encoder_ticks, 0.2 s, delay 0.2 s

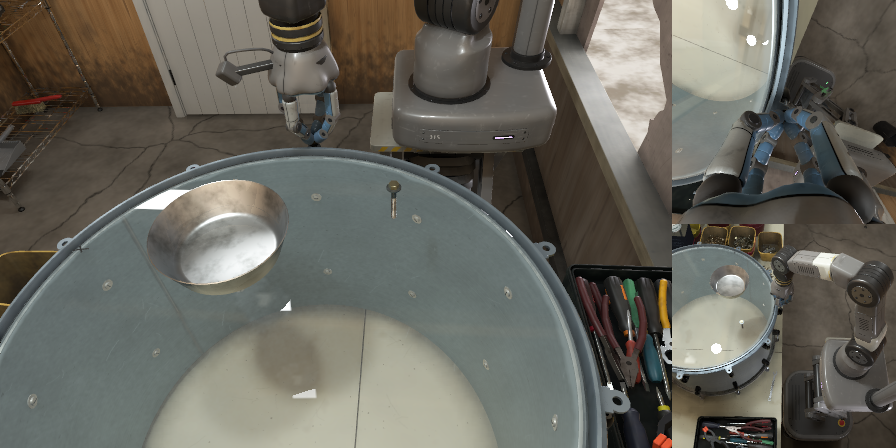R joints 36 12 105 0 62 167, 302 -202 377, 0 0 -100, -92 39 0, 3, tips 0 -8 123, 10 0 124, 0 8 123, -9 0 124. Torso joints 330. Camera 822 -83 751, -68 -13 -72, -11 99 -8
2457,2188,3246,2051,2758,3944,3,0,-8,123,10,0,124,0,8,123,-9,0,124,330

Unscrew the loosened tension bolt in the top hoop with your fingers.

2457,2196,3256,2050,2740,3867,3,0,-8,123,8,0,123,0,8,124,-8,0,124,330
